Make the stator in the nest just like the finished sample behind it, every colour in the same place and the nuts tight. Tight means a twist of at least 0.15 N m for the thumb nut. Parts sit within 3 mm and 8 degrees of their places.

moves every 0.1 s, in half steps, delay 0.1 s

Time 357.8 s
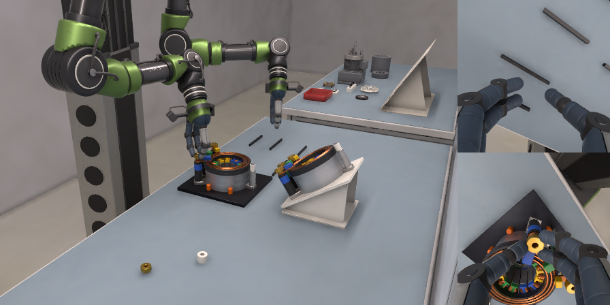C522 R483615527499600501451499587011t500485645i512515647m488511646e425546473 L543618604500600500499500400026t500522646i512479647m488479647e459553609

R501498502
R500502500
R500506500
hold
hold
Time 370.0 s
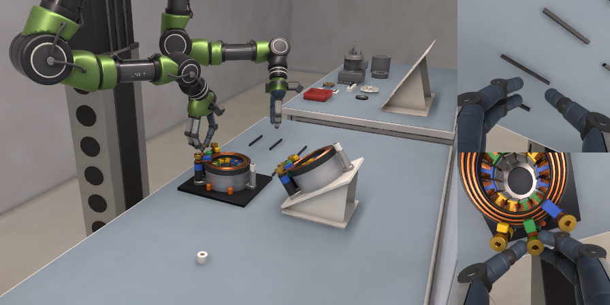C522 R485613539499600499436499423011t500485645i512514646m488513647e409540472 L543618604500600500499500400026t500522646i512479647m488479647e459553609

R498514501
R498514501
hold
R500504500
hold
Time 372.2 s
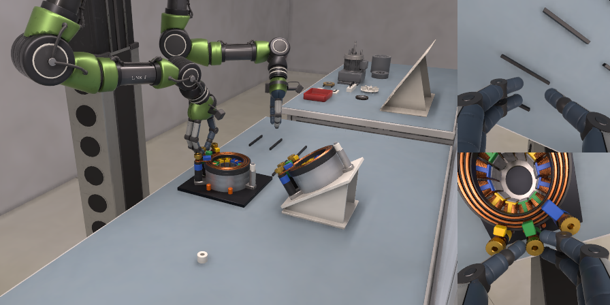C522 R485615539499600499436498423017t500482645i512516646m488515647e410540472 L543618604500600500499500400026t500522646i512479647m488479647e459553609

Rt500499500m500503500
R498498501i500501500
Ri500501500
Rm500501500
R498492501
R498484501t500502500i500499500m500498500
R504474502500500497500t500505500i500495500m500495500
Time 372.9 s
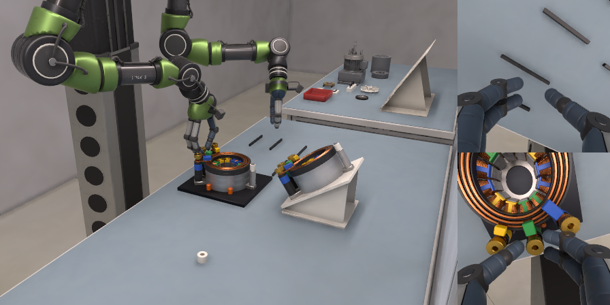C522 R485615539499600499436498423022t500480645i512519647m488519647e410540472 L543618604500600500499500400026t500522646i512479647m488479647e459553609

R511468504t500505500m500495500
R531458506503502490500t500505500i500495500m500495500
R552448507506506485500t500504500i500495500m500495500
R568442499510512477500t500503499i500498499m500497499
R572440488513518474500t500501500i500499500m500499500
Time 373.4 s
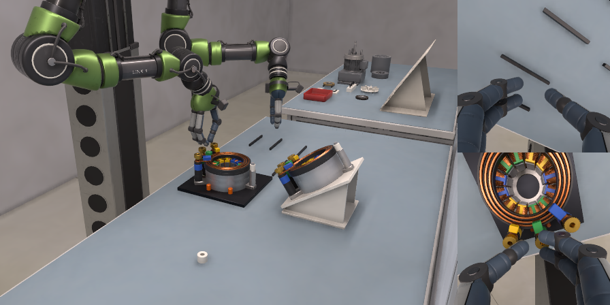C522 R489608540503600500435502424010t500486646i512513647m488513647e409540473 L543618604500600500499500400026t500522646i512479647m488479647e459553609

R562448481511518476500t500502499i500499499m500498499
R541462480509514483500t500505498i500496499m500496499
R523476487506508488500t500506498i500495499m500495499
R509488493i500496499m500496499
Rt500497502i500502501m500502501
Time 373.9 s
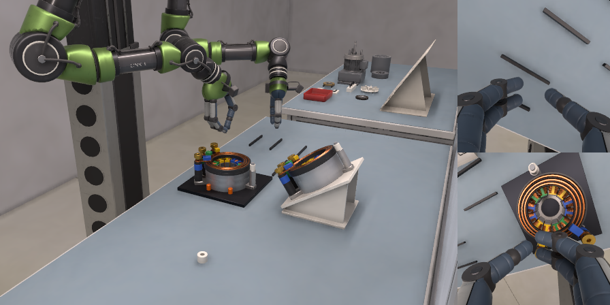C522 R501598537518598506429517432001t500491644i512509645m488509646e404540479 L543618604500600500499500400026t500522646i512479647m488479647e459553609

hold
hold
Ri500501501 B499500501
Rt500499500 B492499504
Rm500501500 B480497510
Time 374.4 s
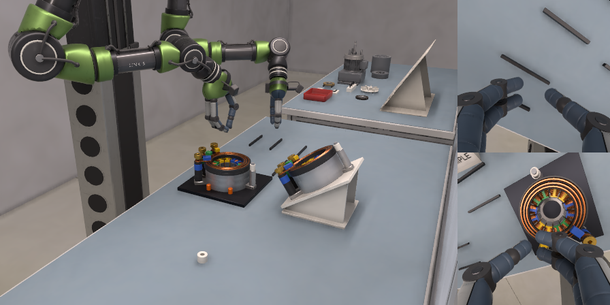C522 R501598537519598507429519432005t500489645i512511646m488510646e403539479 L543618604500600500499500400026t500522646i512479647m488479647e459553609

B468495516
B458493522
B450491526
B443490529
B439489532
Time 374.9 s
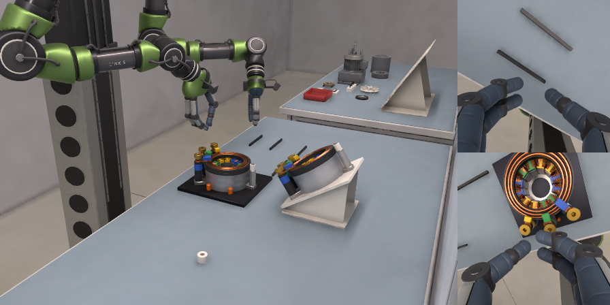C522 R484598542518598508434518427006t500488645i512511647m488511647e390539477 L521618612500600500506500400026t500522646i512479647m488479647e436553611

B438488533
B439489532
B443490530
B448491527
B456492523
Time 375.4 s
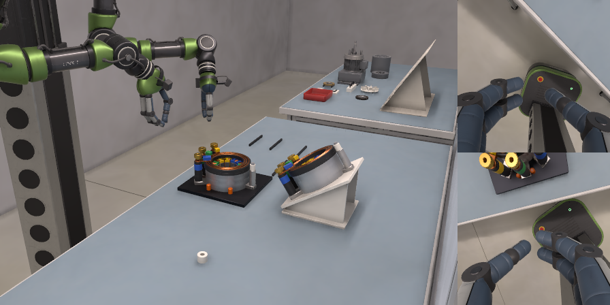C522 R452598548518598510443519420006t500488645i512511647m488511647e367539473 L481617622500600500518500402026t500522646i512479647m488479647e397553611

B466494518
B477496513
B488499506
R508502501
hold
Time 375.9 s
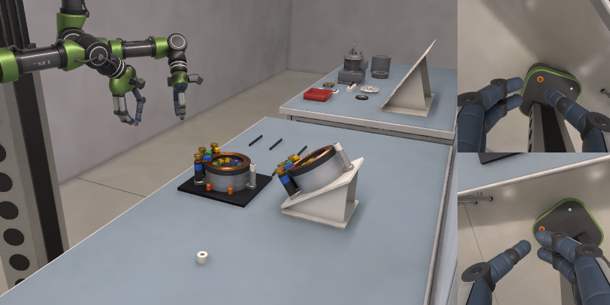C522 R435598549517598511448519417006t500488645i512511647m488511647e356539469 L460617625501600500524500403026t500522646i512479647m488479647e377553609

hold
hold
hold
R532502523503502498500
R574506551505504493500
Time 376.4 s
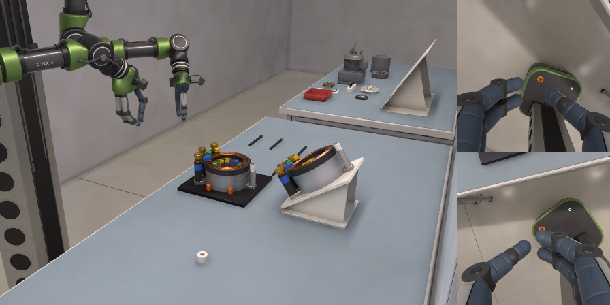C522 R437598550517598511448518417006t500488645i512511647m488511647e356539469 L461618625500600500523500403026t500522646i512479647m488479647e377553609

R622512569511508488500
R651518571516512485500
R662526555524518478500
R660532534528520475500
R638532513532522472500
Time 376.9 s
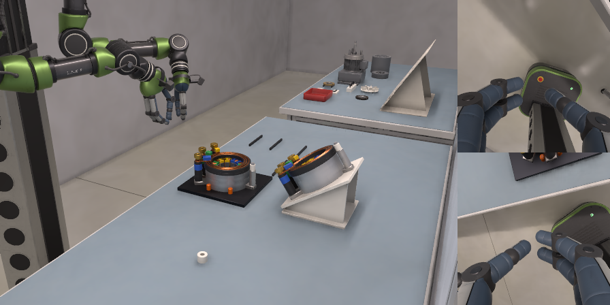C522 R460601562525595518445529422006t500488645i512511647m488511647e367548485 L461618625500600500523500403026t500522646i512479647m488479647e377553609

R614532496530522473500
R587528487527520476500
R569526484524516478500
R554522485519514482500
R543520486517512486500
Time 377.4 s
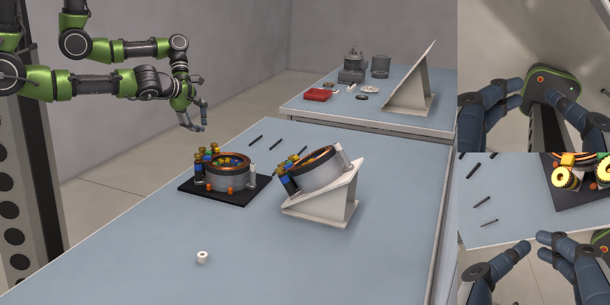C522 R483607563543584532443553438006t500488645i512511647m488511647e374552495 L461618625500600500523500403026t500522646i512479647m488479647e377553609

R530518486516510488500
R519516485517510489500
R505516481517508489500
R497514477517508489500
R488516476517508489500
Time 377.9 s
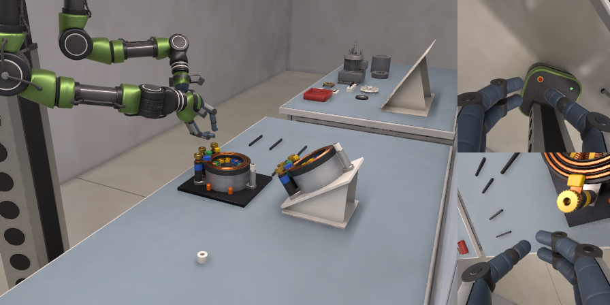C522 R490611560553576539444565449006t500488645i512511647m488511647e376552497 L461618625500600500523500403026t500522646i512479647m488479647e377553609

R483514472517510489500
R478512472514510489500
R473508476511508491500
R478504482
R487502490505502496500
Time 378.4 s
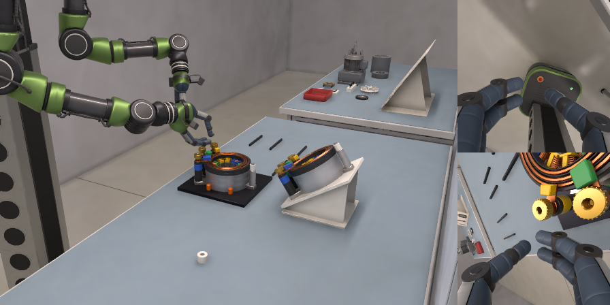C522 R487614556560567543446574460006t500488645i512511647m488511647e371551496 L461618625500600500523500403026t500522646i512479647m488479647e377553609

hold
hold
hold
hold
R513498484
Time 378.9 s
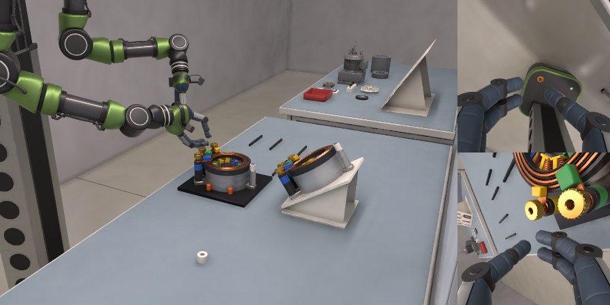C522 R485614554561566544447575462006t500488645i512511647m488511647e370551496 L461618625500600500523500403026t500522646i512479647m488479647e377553609

R529498472500498500500
R543500484
R548500505498498501500
R553500524
R558500531
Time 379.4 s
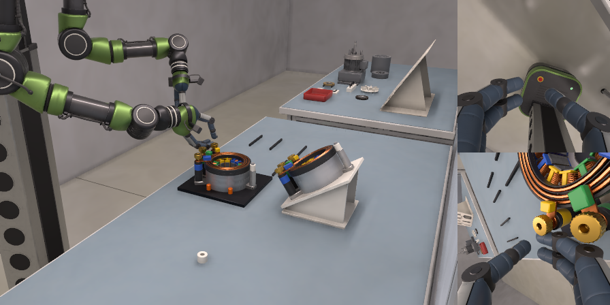C522 R491614553560566545447575461006t500488645i512512647m488511647e373552499 L460617626500600500524500403026t500522646i512479647m488479647e377553609

R560500534
R556500532
R525500528i500497499
R487500518i500496499
R443500486
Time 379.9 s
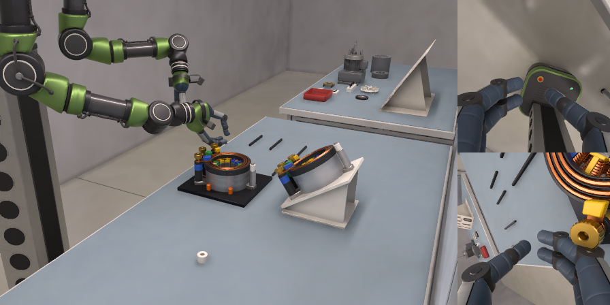C522 R499614560561566543446575462007t500488645i512512647m488511647e383553501 L461618626500600500523500403026t500522646i512479647m488479647e377553609

R417498454
R433498438i500501500
R470498447i500501500
R510500477
R535502505
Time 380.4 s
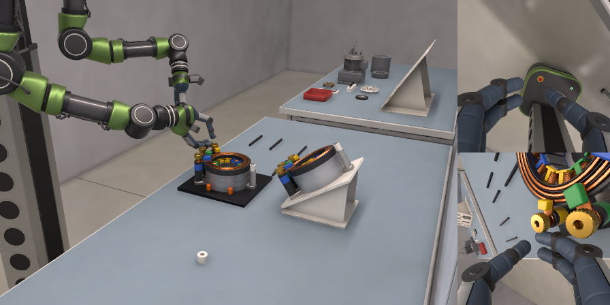C522 R489614552560566545447575461006t500488645i512510646m488511647e372551498 L460617625500600500523500403026t500522646i512479647m488479647e377553609

R550502524
R558502531
R560500534
R556500532
R528500529
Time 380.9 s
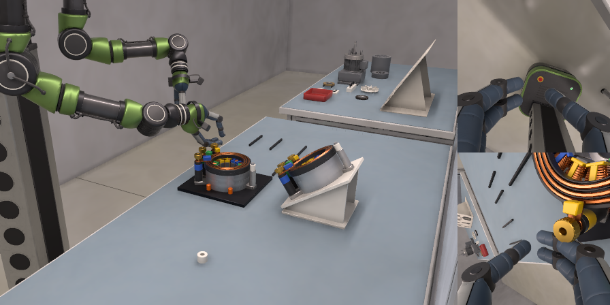C522 R497614558560566544446575462006t500488645i512512647m488511647e380553500 L460618626500600500524500403026t500522646i512479647m488479647e377553609

R489500519
R444500488i500498500
R415500455
R431498440
R470498447
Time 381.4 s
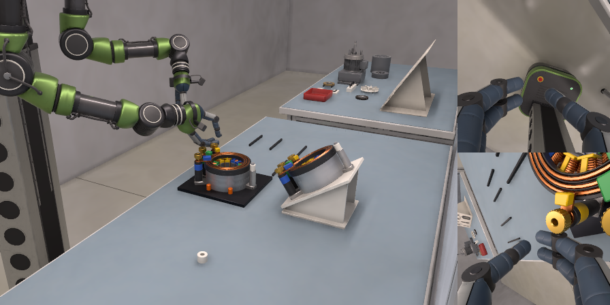C522 R491614556560566544446575461006t500488645i512511647m488511647e377552498 L461618625500600500523500403026t500522646i512479647m488479647e377553609

R513500477
R535502505
R552502523i500501500
R558500531
R560500534
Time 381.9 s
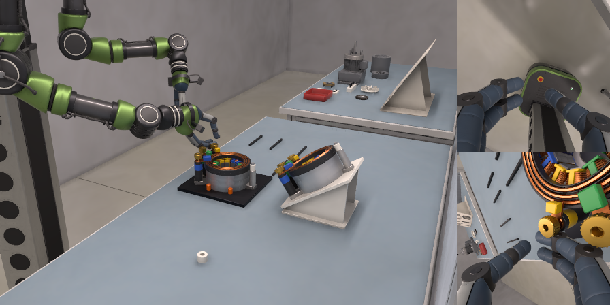C522 R493614555560566545446575461006t500488645i512511647m488511647e375552499 L460618626500600500524500403026t500522646i512479647m488479647e377553609

R556500532
R528500529i500498500
R489500519
R444500488
R418500455
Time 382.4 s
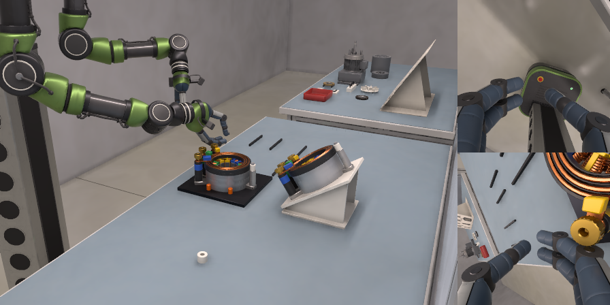C522 R498614560561566544446575461006t500488645i512512647m488511647e383553501 L461618625500600500523500403026t500522646i512479647m488479647e377553609

R433500441
R470498447
R510500477
R535502505
R552502523
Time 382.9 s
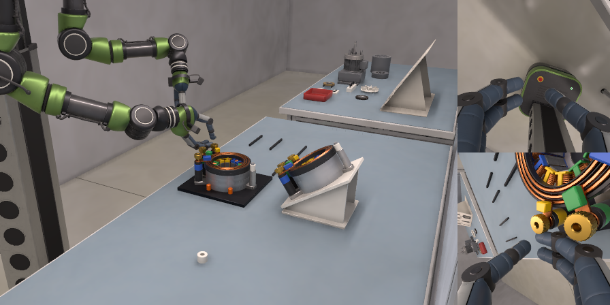C522 R489614552560566545447575461006t500488645i512511647m488511647e373552498 L460617625500600500524500403026t500522646i512479647m488479647e377553609

R558500531
R560500534
R556500532
R528500529
R489500519i500498499
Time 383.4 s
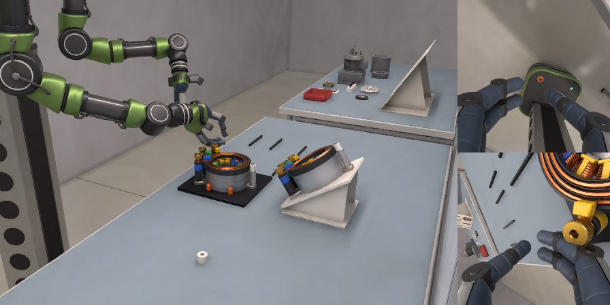C522 R499614559561566544446575462007t500488645i512512647m488511647e382553501 L460618626500600500524500403026t500522646i512479647m488479647e377553609

R444500488
R415500458
R425498455
R455498472
R483498491
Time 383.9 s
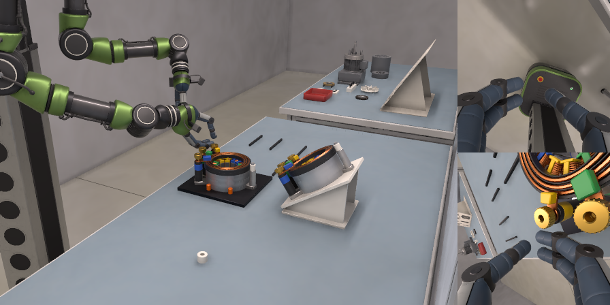C522 R488615555561566544447575461006t500488645i512511646m488511647e374552497 L461617625500600500523500403026t500522646i512479647m488479647e377553609

hold
hold
hold
hold
R505500483
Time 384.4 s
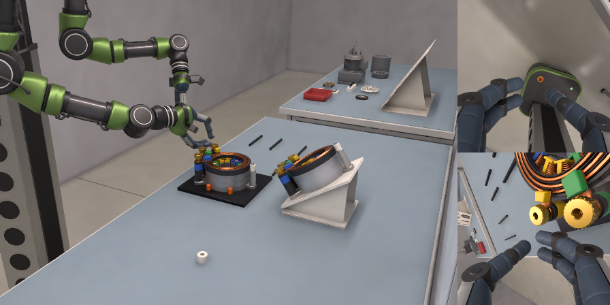C522 R488615554560566544447575461006t500488645i512511646m488511647e372551497 L461618625500600500523500403026t500522646i512479647m488479647e377553609

R513500472502502499500
R528500483
R539500504
R552498523i500500501
R561500528
